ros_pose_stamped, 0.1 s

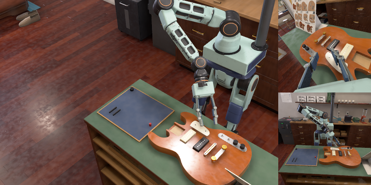R 461 184 948, 52 60 -60, 75 -66 -1, 52. Base. Camera 1390 715 2097, -51 -54 -67, -68 73 -7
pose: {position: {x: 0.4613, y: 0.1837, z: 0.9482}, orientation: {x: -0.816, y: -0.367, z: -0.405, w: 0.188}}
gripper: {position: 0.0524}
base: {forward: 0.0000, left: 0.0000, turn_left: 0.000}

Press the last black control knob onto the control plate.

pose: {position: {x: 0.4668, y: 0.1300, z: 0.9482}, orientation: {x: -0.837, y: -0.317, z: -0.416, w: 0.163}}
base: {forward: -0.0001, left: -0.0001, turn_left: 0.000}
